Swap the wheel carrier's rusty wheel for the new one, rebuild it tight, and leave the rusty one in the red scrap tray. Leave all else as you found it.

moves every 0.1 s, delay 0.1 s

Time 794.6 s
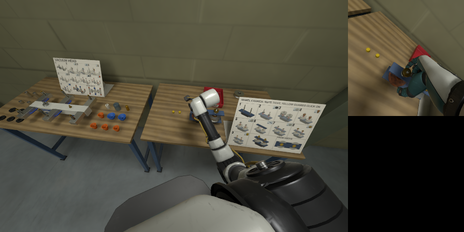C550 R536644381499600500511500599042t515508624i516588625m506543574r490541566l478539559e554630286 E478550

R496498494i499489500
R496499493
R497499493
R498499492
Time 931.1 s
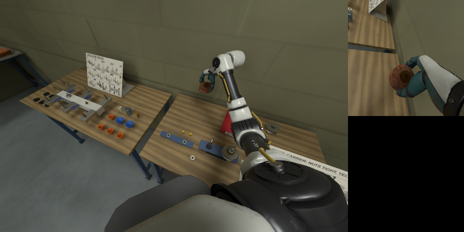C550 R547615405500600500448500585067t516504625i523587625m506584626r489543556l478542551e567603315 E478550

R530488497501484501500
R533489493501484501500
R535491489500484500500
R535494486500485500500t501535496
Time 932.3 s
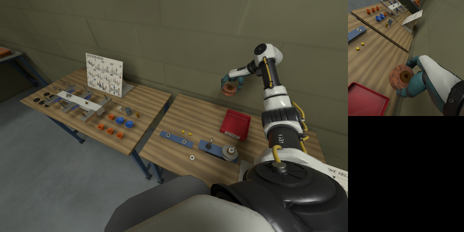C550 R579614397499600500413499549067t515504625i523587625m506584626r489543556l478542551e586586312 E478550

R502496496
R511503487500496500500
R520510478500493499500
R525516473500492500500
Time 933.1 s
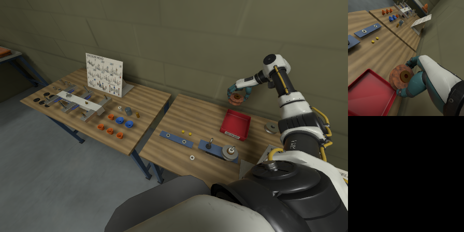C550 R589624387500600500408500538066t515504625i523587625m506584626r489543556l478542551e598583302 E478550

R514522471500496500500
R513522472500497500500t500535496i499482499
R514522473500497500500
R513521473500497500500
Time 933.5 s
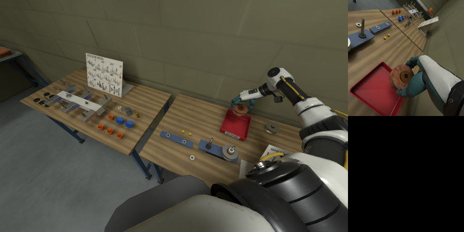C550 R597637375500600500405500531066t515504625i524587625m506584626r489543556l478542551e606577293 E478550

R511520474500497500500
R509518475500497500500
R508515478
R505508485t503535496
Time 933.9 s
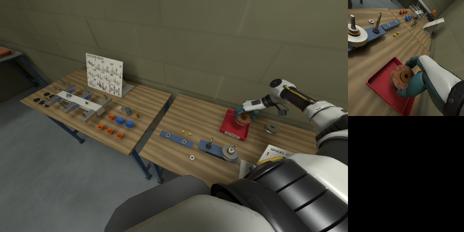C550 R602646367500600500404500527066t513504625i525587625m506584626r489543556l478542551e609571289 E478550

hold
hold
hold
hold
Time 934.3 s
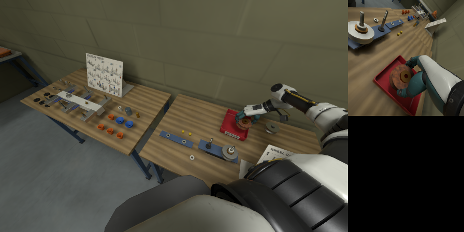C550 R604651363499600500404499527066t514504625i525587625m506584626r489543556l478542551e610570289 E478550

hold
R498494497500499500500t504535496i497482499
hold
R498494497
hold
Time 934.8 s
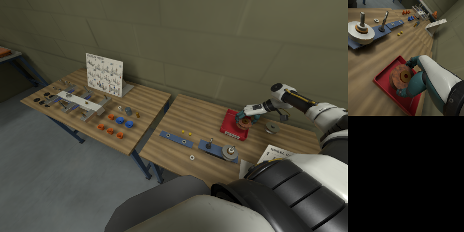C550 R604651363499600500403499526066t515504625i524587625m506584626r489543556l478542551e610570289 E478550

hold
hold
B498498503
B494496507
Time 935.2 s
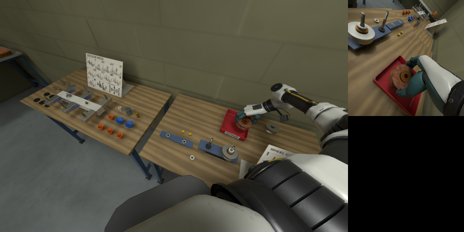C550 R604651363499600500403499526066t516504625i524587625m506584626r489543556l478542551e610570289 E478550

R499495497 B489493513
B484489518
B480486522
B477484526
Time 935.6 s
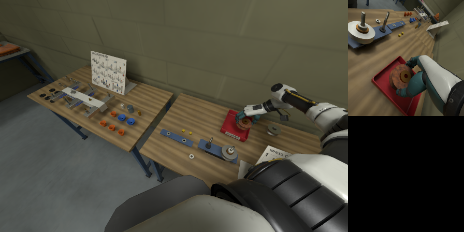C550 R605651362500600500403500526066t516504625i524587625m506584626r489543556l478542551e610570288 E478550

B474482530
B471479534
B469477537
B468476539
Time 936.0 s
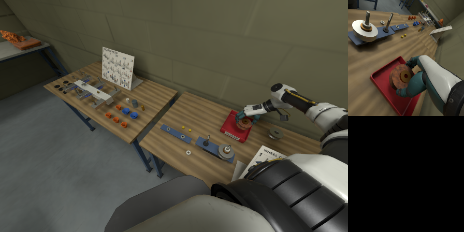C550 R604651363499600500403499526066t516504625i524587625m506584626r489543556l478542551e610570289 E478550

B466475540
Rt501535495 B465475541
B466475540
B466475540
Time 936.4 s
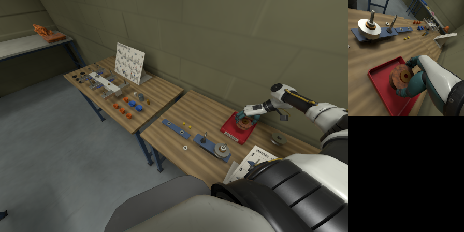C550 R604651363499600500403499526066t516504625i524587625m506584626r489543556l478542551e609570288 E478550

B468477538
B470478536
R497494499 B472479533
B474481530
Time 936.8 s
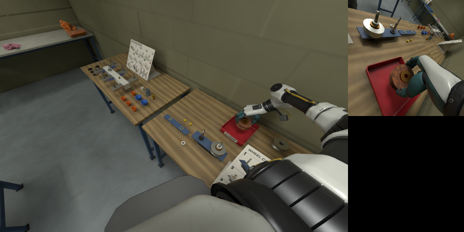C550 R604651363499600500403499526066t516505625i524587625m506584626r489543556l478542551e609570289 E478550

B477484527
B481487522
B485490517
B489493512
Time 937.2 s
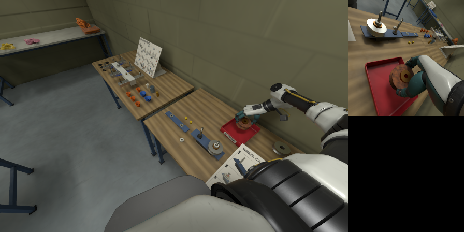C550 R603651363499600500403499526066t516505625i524587625m506584626r489543556l478542551e609569289 E478550

B494496507
hold
hold
hold
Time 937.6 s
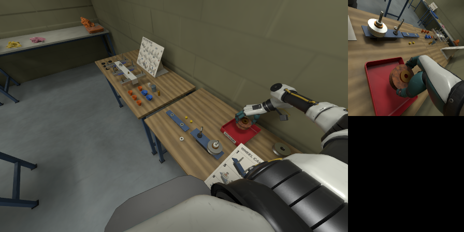C550 R603651363499600500403499526066t516505625i524588625m506584626r489543556l478542551e609569289 E478550

hold
Rt500534496i499482499
hold
hold
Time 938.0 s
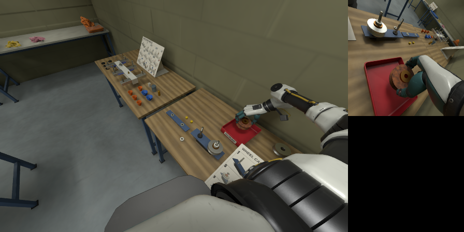C550 R604651363499600500403499526066t515504625i524587625m506584626r489543556l478542551e610569289 E478550

hold
R498505496500503500500
R500515496500505499500
R501520496500506499500
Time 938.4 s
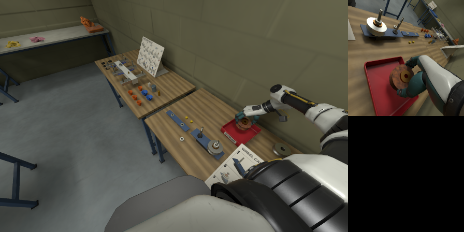C550 R604653362499600500404500528066t514504625i525587625m506584626r489543556l478542551e610570289 E478550

R500517497500506499500t503535496i497482499
R500513497500505500500
R499509498
R498507498
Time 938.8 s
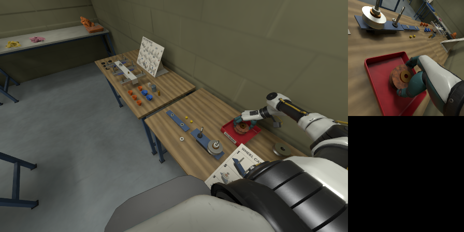C550 R605661362500600500406500535066t514504625i524587625m506584626r489543556l478542551e609578287 E478550

R498507498
R499507498
R498506498
R498502498
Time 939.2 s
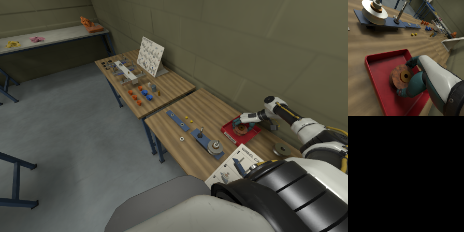C550 R605667362500600500406500535066t515504625i524587625m506584626r489543556l478542551e606585287 E478550

hold
hold
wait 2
R499496498
hold
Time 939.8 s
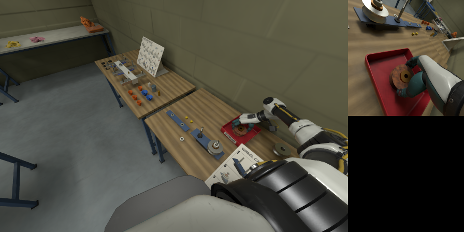C550 R605669361500600500406500535066t515504625i524587625m506584626r489543556l478542551e606587287 E478550

R499497498
R499497499
R498497498
R498497498t503535496
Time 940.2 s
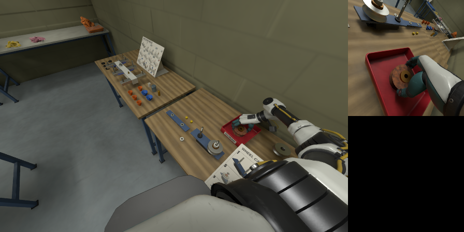C550 R605670361500600500406500535066t515504625i524587625m506584626r489543556l478542551e605588287 E478550

R499497498
R499497499
R499497499
hold
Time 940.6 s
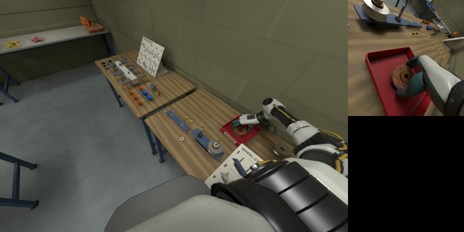C550 R605670362500600500406500535066t516504625i524587625m506584626r489543556l478542551e605589287 E478550

R498498498
R498499498
R498495498
hold
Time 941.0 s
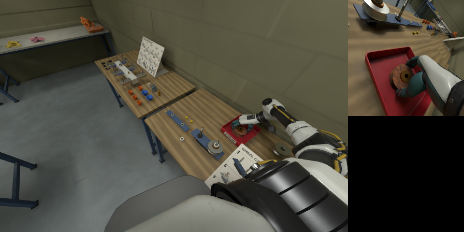C550 R605671362500600500406500535066t515505625i524587625m506584626r489543556l478542551e604589287 E478550

hold
hold
hold
hold
R499498499t502531497i499484499m500485497
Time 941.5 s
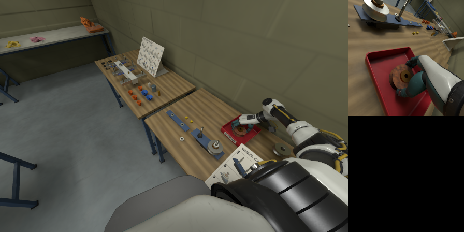C550 R605670361500600500406500535066t515505625i524587625m506584626r489543556l478542551e605589287 E478550

Rt501514500i499493500m500493499
Rt500499500i500501500m500501500
Rt500497500i500502500m500503500
Rt500496500i500504500m500504500
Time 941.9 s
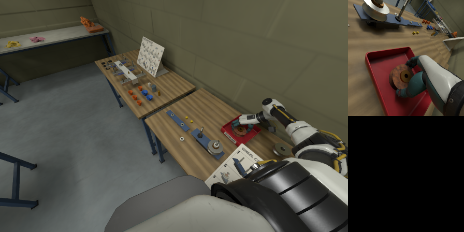C550 R605671362500600500406500535070t516503625i524589625m506585626r489543556l478542551e604589288 E478550

Rt500489499i500512500m500516499r500498502l500499502
Rt500490499i499512500m500515499r500498506l500499503
Rt499495500i500506500m500510500r500500505l500499503
Rm500502500r500500503l501498504
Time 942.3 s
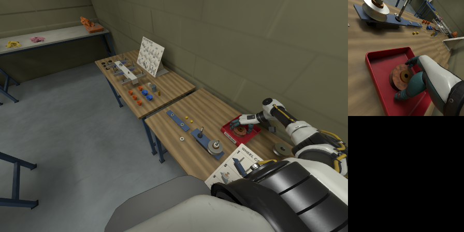C550 R605670362500600500406500535092t516493624i524601626m506599625r490541558l478541553e604589288 E478550

Ri500498500m500499500r500500502
Rt500501500r500500502l501499503
Rr500500502
Rr500500502l500500502
Rr500500502
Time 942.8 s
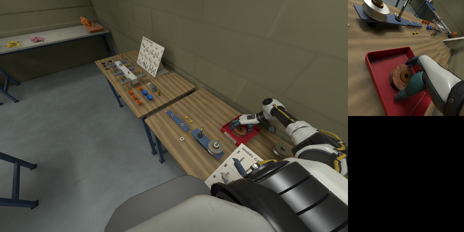C550 R605671362500600500406500535092t515493624i524600625m506600625r490541563l479539558e604589288 E478550

Rl500500502
Rr500499501
hold
Rr500499501
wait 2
R499498500
R499499500
hold
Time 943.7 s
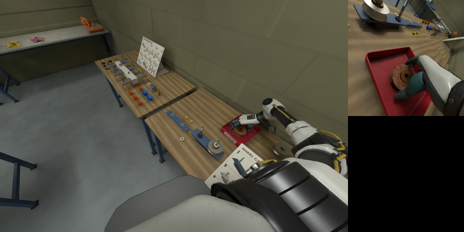C550 R605671362500600500406500535092t515493624i524600625m506600625r490540566l479539560e604590288 E478550

hold
hold
R499493499
R499489499
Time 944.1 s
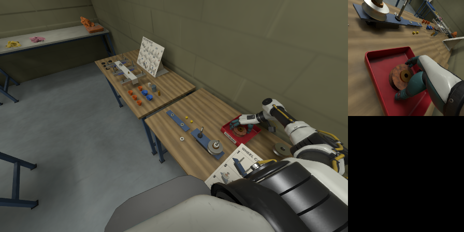C550 R605671362500600500406500535092t515493624i524600625m506600625r490540566l479539560e604590288 E478550

R499487498500499499500
R498487498
R498487499
R498488499
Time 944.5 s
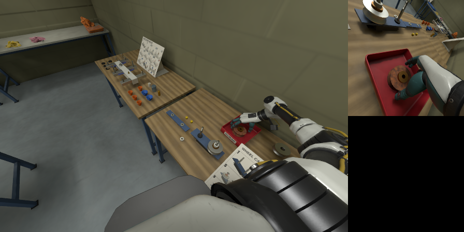C550 R605667362501600500406501534092t515493624i524600625m506600625r490540566l479539560e606586287 E478550

R499488499
R499488499
R499491498
R499495498
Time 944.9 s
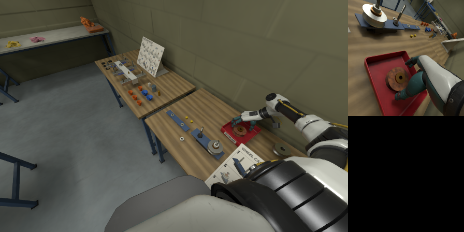C550 R605662362501600500406501534092t515493624i524600625m506600625r490540566l479539560e608581287 E478550

hold
hold
Rm500499500
Rt500499500i498502500m499485499
Rt500497499i495504499m498458484
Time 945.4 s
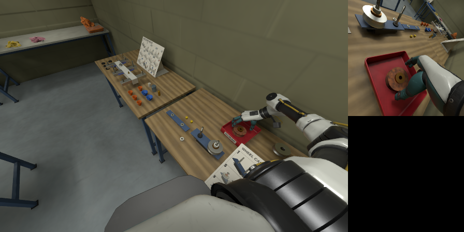C550 R605662362501600500406501534092t515493624i524600625m506599625r490540566l479539560e608580287 E478550

Rt500496499i493504498m500448461
Rt500496499i494503498m501464455
Rm502486467
Rm500499488
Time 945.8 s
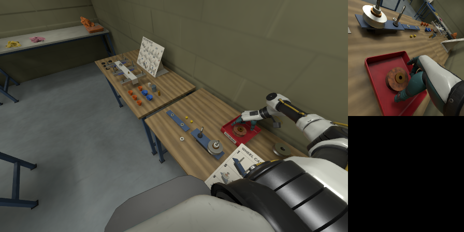C550 R605662362500600500406501534072t515488623i516605624m506545583r490540566l479539560e608580287 E478550

Rm500499496
hold
hold
Rm500500499
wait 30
R498499499t500505501i499490502
R497501498t500512501i499481496
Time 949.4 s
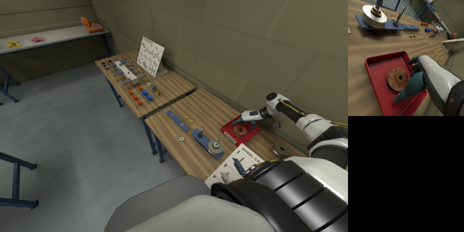C550 R605662362501600500406501534072t515488623i515606623m506544574r490540566l479539560e608580287 E478550

R497502498t500514501i500483495
R498502498t500512498i501485485
R498502498t500510492
R497501498t501512484
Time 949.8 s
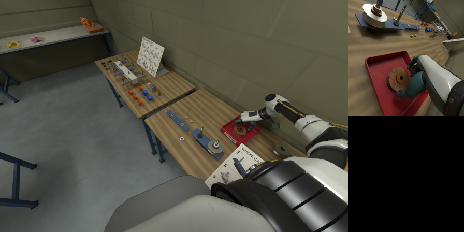C550 R605664362500600500406500534046t515503624i515583617m506544574r490540566l479539560e608582287 E478550

Rt501510485i501498496
Rt500504492
Rt499501500i500498499
Rt500507499i501492498m500500498r500501498l500501498
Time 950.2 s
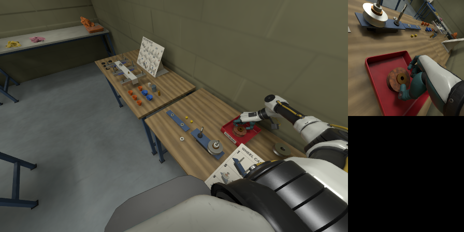C550 R604664362500600500406501534030t516515608i516578608m506544574r490540566l479539560e608582287 E478550

Rt500501498i499500500m501500500r500501500l501500500
Rm500500501
Ri499504501m500500501r500500501l500500501
hold
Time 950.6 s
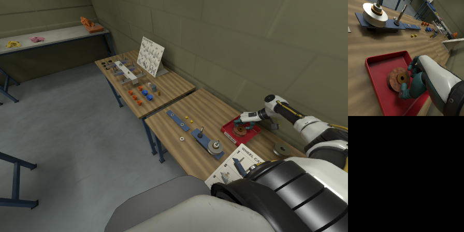C550 R604664362500600500406501534027t516517607i516576607m506544574r490541566l479539560e608582287 E478550

hold
R499501498
R499504498
R499505498
R499504498
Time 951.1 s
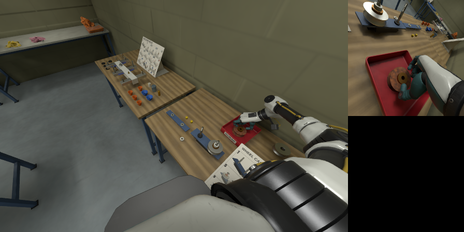C550 R605666361501600500406501534029t516516607i516577608m506544574r490541566l479539560e607583287 E478550

R499505498
R499505499
R499502499
hold
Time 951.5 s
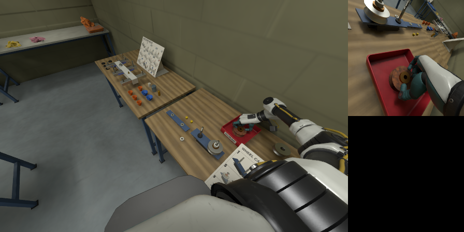C550 R605669361500600500406500534029t516516607i516577608m506544574r490541566l479539560e606587287 E478550

hold
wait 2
R499499499
R499500499
hold
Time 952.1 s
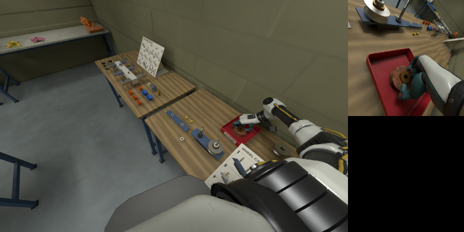C550 R605669361501600500406501534029t516516607i516577608m506544574r490541566l479539560e606587287 E478550

R499499499
R499499499
R499500499
R499500499
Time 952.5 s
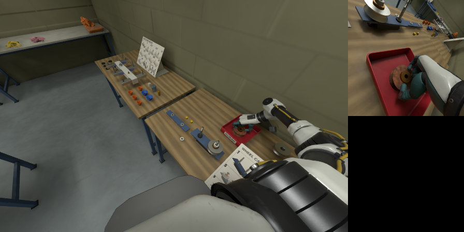C550 R605670361500600500406500534029t516516607i516577608m506544574r490541566l479539560e605588287 E478550

R499500499
hold
R498500499
R498500499
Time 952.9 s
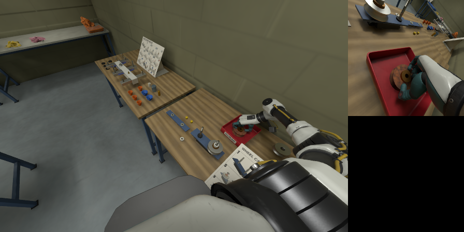C550 R605670361500600500406501534029t516516607i516577608m506544574r490541566l479539560e605589287 E478550

R498500499
R498498499i500501500
hold
hold
hold
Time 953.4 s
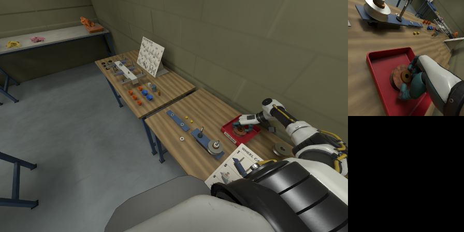C550 R605671361500600500406501534029t516516607i516577607m506544574r490541566l479539560e605589288 E478550

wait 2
Rt501505500i501495501
hold
R499499499i500495500
Rt500503500i500495500
Ri500495500
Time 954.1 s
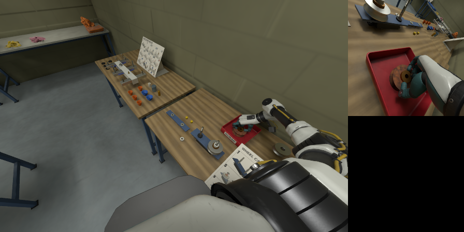C550 R605671362500600500406500534023t517520607i517573608m506544574r490541566l479539560e605589288 E478550

Ri500495500
Ri500501500
Rt500501499i500499500m500500499l500500499
Rt500504499i500496499m500500497r500500497l500500497
R498499499t500503499l501500497
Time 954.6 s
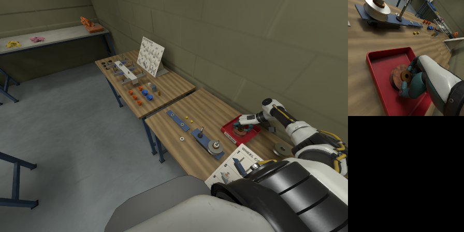C550 R605671362500600500406500534019t517523606i517570607m506544574r490541566l478539559e604590288 E478550

Rt501504499i501495499m500500497r500500497
Rt501504499i501495499m500500497r500500497l501501498
R499499498m500500497l501500498
Rt500504499m500500497r500500497l500500498
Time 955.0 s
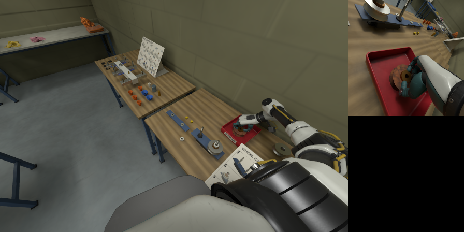C550 R605671362500600500406500534018t517523606i517569607m506544570r490541562l479540556e604590288 E478550

Rm500500497r500501497l500500498
hold
Rm500500497r500501497l500501498
hold
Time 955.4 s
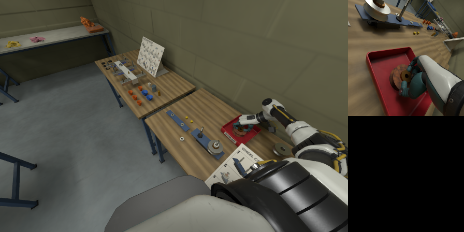C550 R605671362500600500406500534018t517524607i517569607m506544566r490541559l479540554e604590288 E478550

hold
Rm500501498r500501498l500501498
hold
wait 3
R498496499
